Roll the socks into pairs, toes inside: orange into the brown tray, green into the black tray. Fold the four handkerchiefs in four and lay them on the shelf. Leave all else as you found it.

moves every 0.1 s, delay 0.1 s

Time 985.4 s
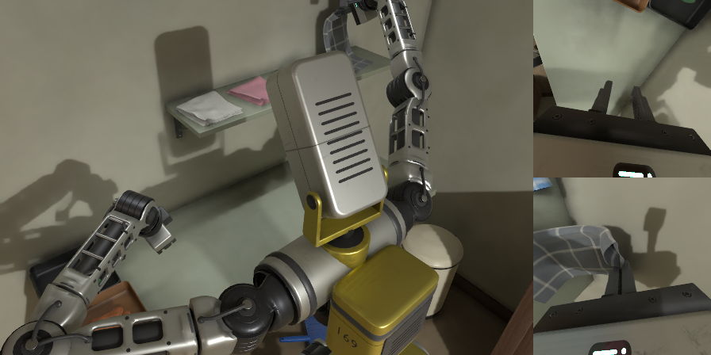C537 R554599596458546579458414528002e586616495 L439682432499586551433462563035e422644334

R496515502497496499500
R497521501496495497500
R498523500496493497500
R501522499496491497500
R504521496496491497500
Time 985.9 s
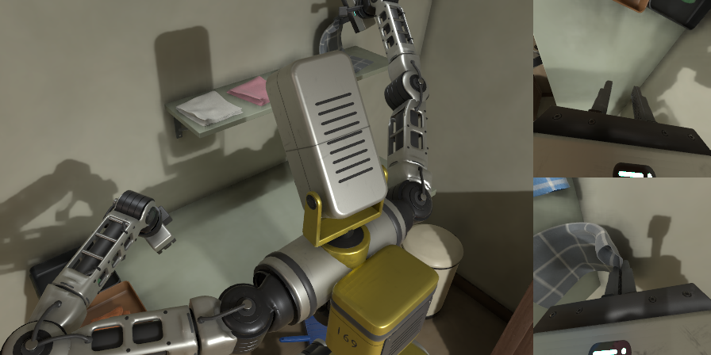C537 R553610596452553570451418529002e585619497 L439682432499586551433462563035e422644334

R506519493496492497500
R512516490497493497500
R514512488498494498500e529510497
R515510487499495499500
R515510487499496499500
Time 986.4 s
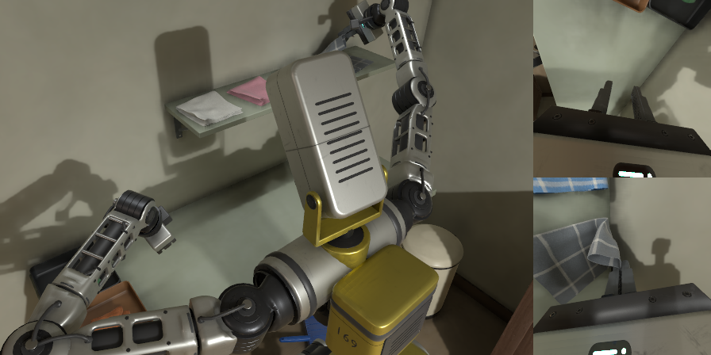C537 R559617591447558562444421526002e597624497 L439682432499586551433462563035e422644334

R515511488499498499500 L500500500
R514512488499499499500
R511511491499500499500
R507508494
R503504497
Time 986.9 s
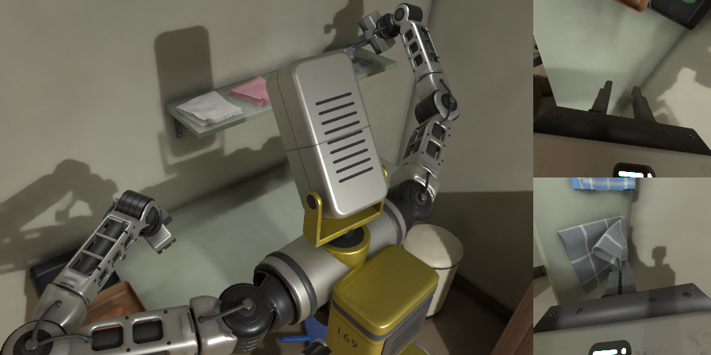C537 R566624585447560560442423526002e608631494 L439682432499586551433462563035e422644334

R501501499
hold
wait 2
R500500499498500501500
R500501498496500503500
R501502497494500504500
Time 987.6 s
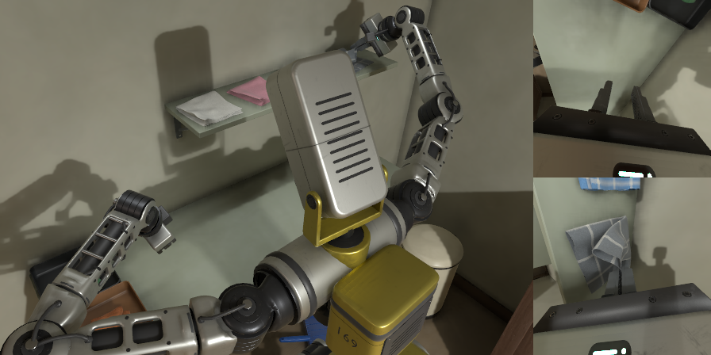C537 R567624585446561558443423528002e608631494 L439682432499586551433462563035e422644334

R502503496493500505500
R501503496493500505500
R502504496492500505500
R502505496492500506500
R503506496492500506500
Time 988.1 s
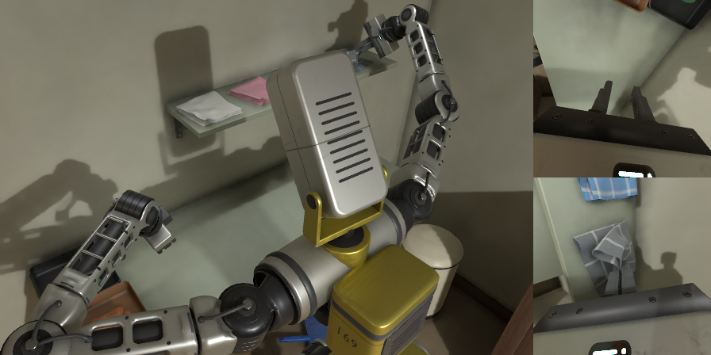C537 R567626583440563550451422539002e606631495 L439682432499586551433462563035e422644334

R503506497492500505500
R502506497492500505500
R503507497492500505500
R505508498492500506500
R504507499494500505500
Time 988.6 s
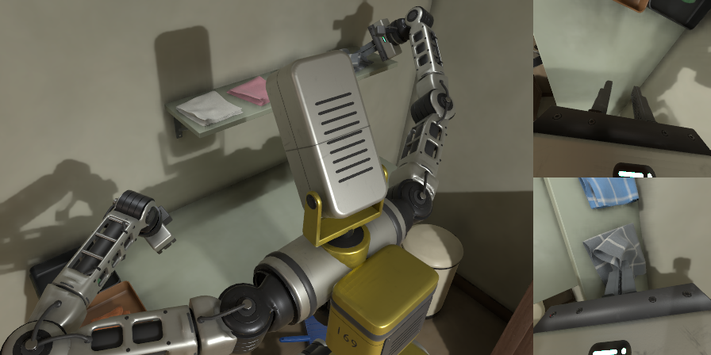C537 R570630581432563539460425552002e603630496 L439682432499586551433462563035e422644334

R502505499495499503500
R501503499
hold
hold
hold
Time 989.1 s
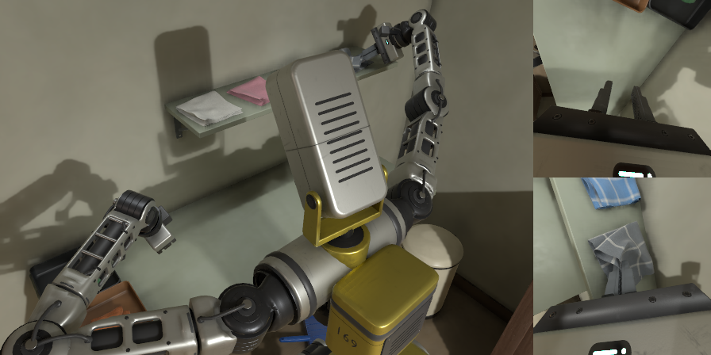C537 R570632581431563535461426555002e601629497 L439682432499586551433462563035e422644334

R500497501502501499500
R499495502504501497500
R499493503507500496500
R498492504508500494500
R499493504509500494500
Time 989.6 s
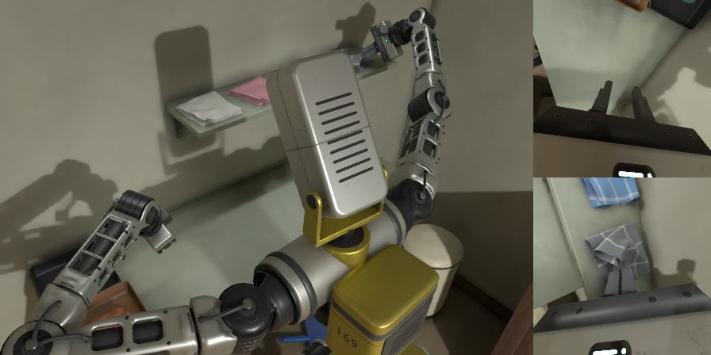C537 R570629582435563542457424548002e603629496 L439682432499586551433462563035e422644334

R499494504509500494500
R500496505509501494500
R501498505509501494500e510502496
R502500506509501494500e510502496
R504499507509501493500
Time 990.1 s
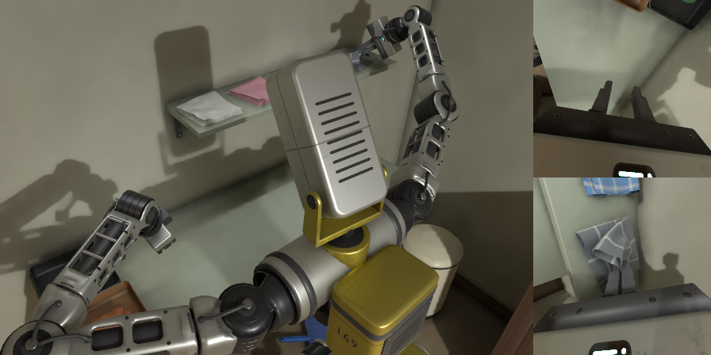C537 R570627584442562552449422536002e608631494 L439682432499586551433462563035e422644334

R506499508509501493500
R506500508509501494500
R506500507507501495500
R504500505504501496500
R502500503502501498500
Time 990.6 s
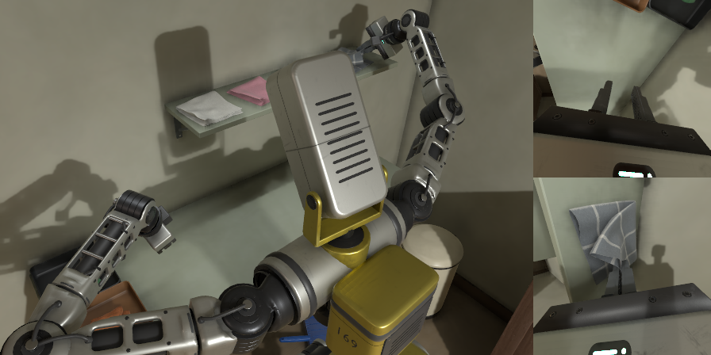C537 R573627588450560563441423526002e610633494 L439682432499586551433462563035e422644334

hold
hold
hold
hold
R498500498499500501500
R495500495
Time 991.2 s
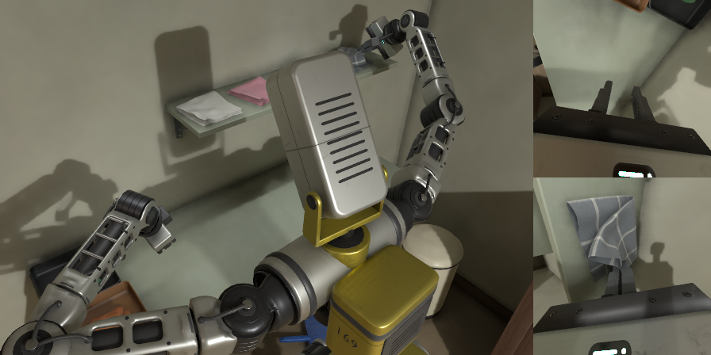C537 R573627589451559563441424526002e610633494 L439682432499586551433462563035e422644334

R493500493498501502500
R492499492497502503500
R490500491497502503500
R490500491498502502500
R491500491499502501500
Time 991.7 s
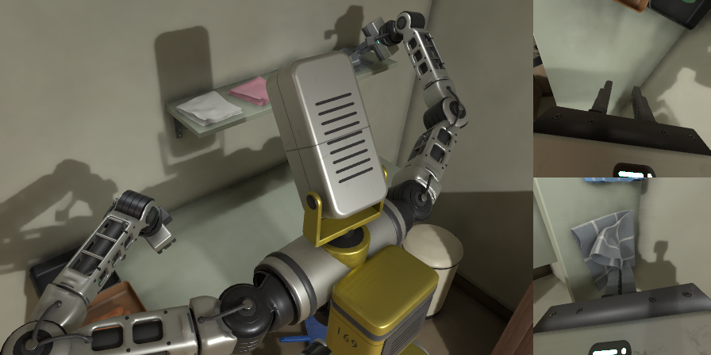C537 R568627584450560563445422531002e613634493 L439682432499586551433462563035e422644334

R492501491499503501500
R493504492499503500500
R495506493500502500500
R499509495501500500500
R503510497501499499500
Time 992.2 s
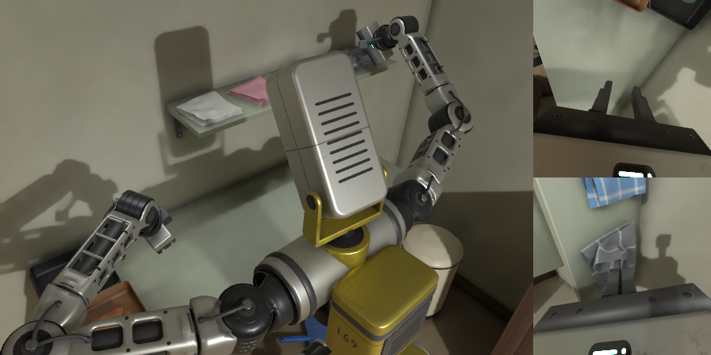C537 R565629580452560564447422533002e617638491 L439682432499586551433462563035e422644334

R507508500501497499500
R509506502502494500500
R511505503502494500500
R510505503502494500500
R508505503501495501500
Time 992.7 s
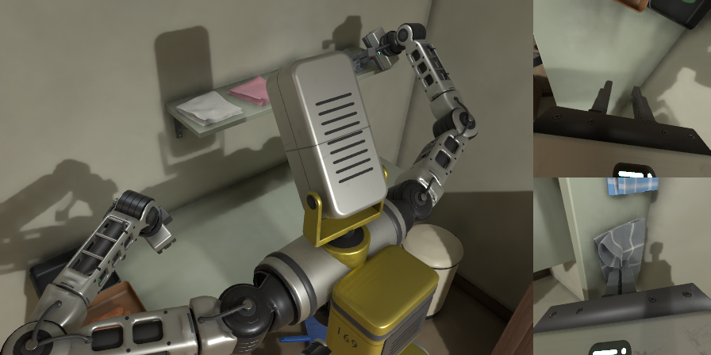C537 R570632581447558562444421525002e619641490 L439682432499586551433462563035e422644334

R506503502500497501500
hold
hold
hold
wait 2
R501500500503499498500
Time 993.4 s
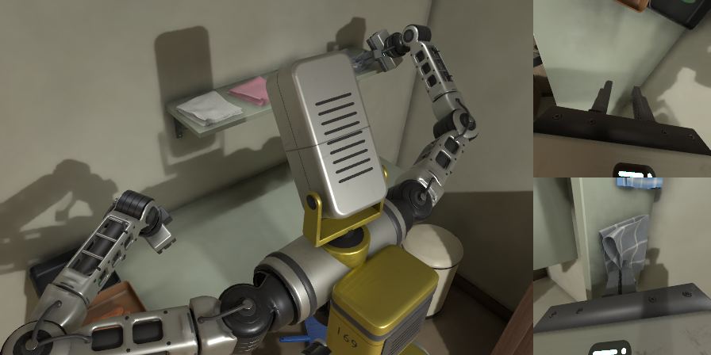C537 R571633581445557560444421524002e619641490 L439682432499586551433462563035e422644334

R501499500505499496500
R501499501507500493500
R501498502510500491500
R503498503511500491500
R505498504511500492500
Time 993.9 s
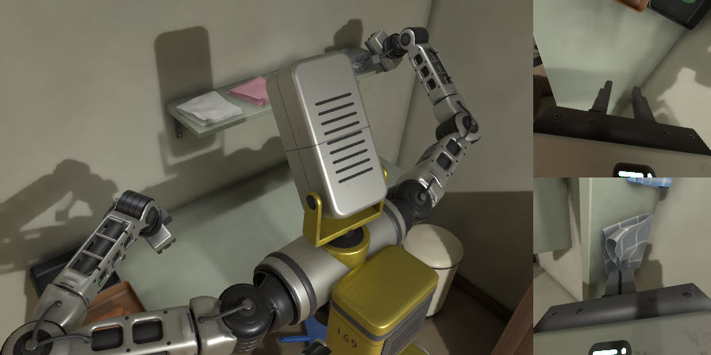C537 R572632582452554569434426511002e622643489 L439682432499586551433462563035e422644334

R505499506509500492500
R507499508507500494500
R507500509505500496500
R507501507501500499500
R503501504496500503500
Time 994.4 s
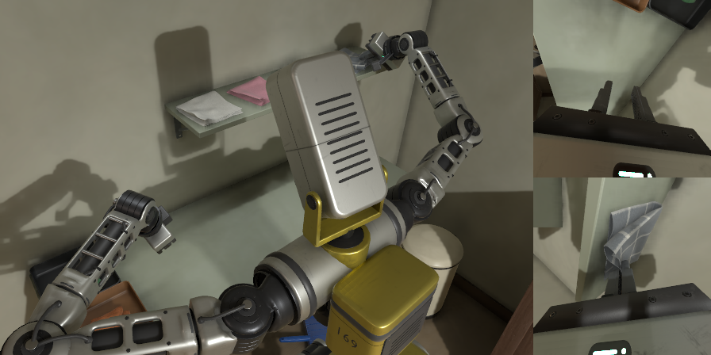C537 R576632586456550575427431503002e622644488 L439682432499586551433462563035e422644334

R501502501491500507500
R500503500489500509500
R500503500489500509500e494492502
R499503499489500509500
R499502498490500508500
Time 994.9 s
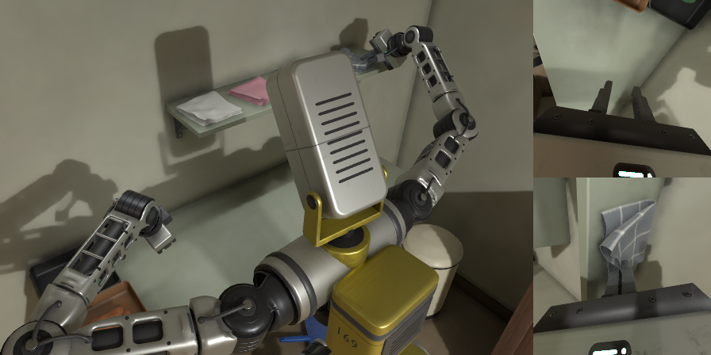C537 R576633586448556564439423517002e619640490 L439682432499586551433462563035e422644334

R496502496493500505500
R493502493496500503500
R494502493
R496502496499500501500
R498501498499500500500
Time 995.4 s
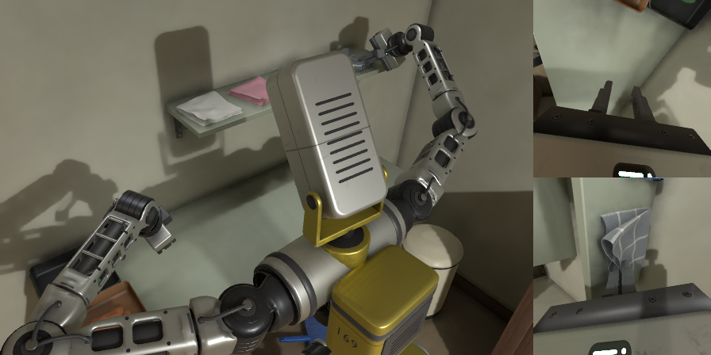C537 R573633583444557560444421523002e619640490 L439682432499586551433462563035e422644334

hold
hold
hold
R499499501500500500510
R498496501500500500512
R499497501
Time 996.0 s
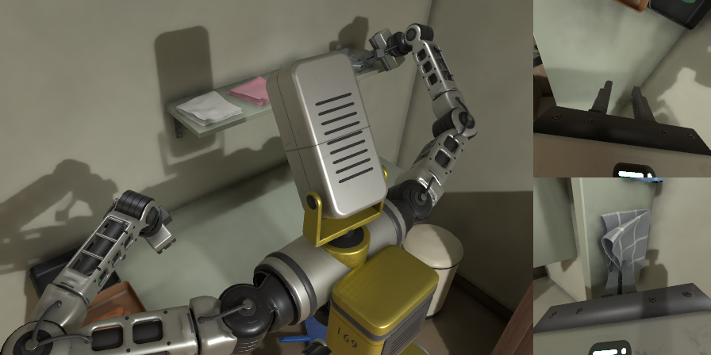C537 R573632583444557560444420523014e618639491 L439682432499586551433462563035e422644334

R499496501
R499496500
hold
R505498497
R509498493
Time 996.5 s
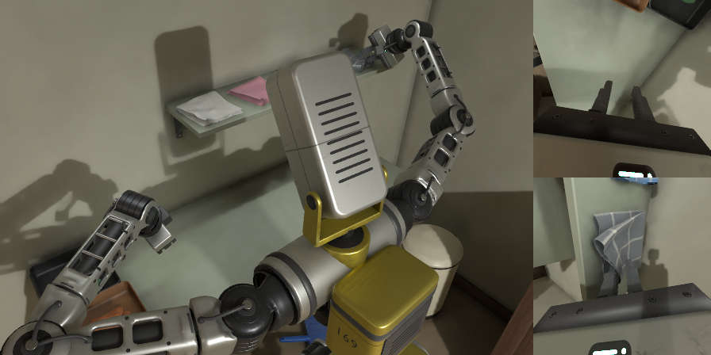C537 R573631583444557560444421523014e618639491 L439682432499586551433462563035e422644334

R511496491
R511495491
R510494491
R510492491
R511490491
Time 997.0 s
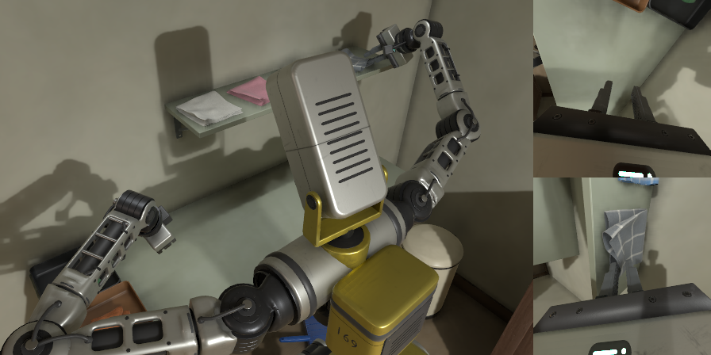C537 R579628578444557560444421523014e621641489 L439682432499586551433462563035e422644334

R511489492
R511487492
R510487492
R506491495
R501497498
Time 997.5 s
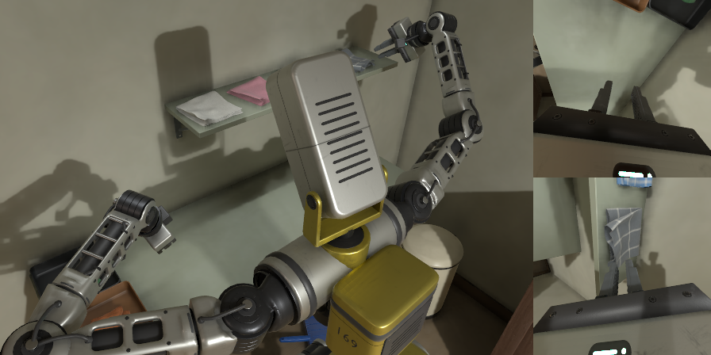C537 R584622574444557560444421523014e622639488 L439682432499586551433462563035e422644334

hold
hold
R497501501498500499497
R494502502496500499495
R491503502495501499500
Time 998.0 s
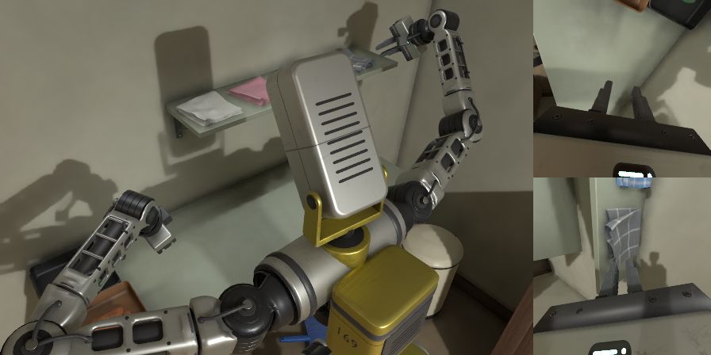C537 R583622574445560558443422526008e620638489 L439682432499586551433462563035e422644334

R490505502493501498500
R489506503492501498500
R488506503492501499500
R489507503492501499500e488488504
R490508503493501498492
